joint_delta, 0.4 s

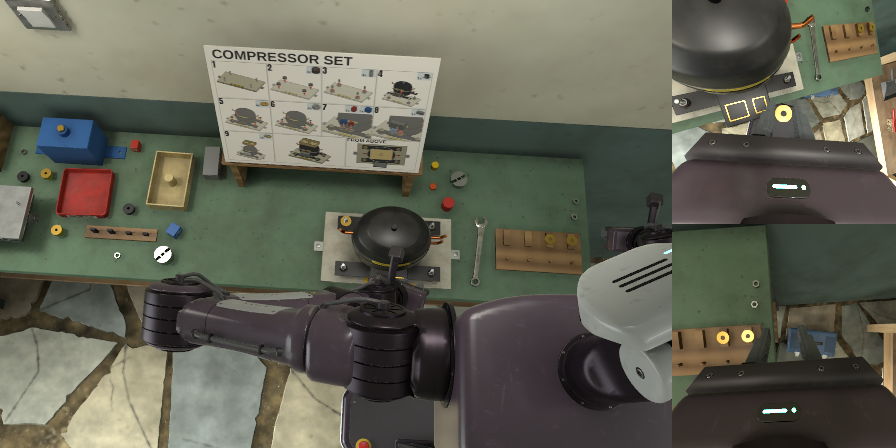R joints 71 70 -124 108 -16 -33 -72, 419 -328 89, 43 -3 -90, 0 -100 4, 38. L joints 28 73 -98 131 5 -34 -104, 264 132 131, 37 -39 -84, -35 -90 27, 24. Torso joints 940. Base. Camera -15 275 1339, 32 2 -95, 5 -100 0

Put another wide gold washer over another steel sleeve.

R456437502495563447510496 L485606498475515592451498 B500500500
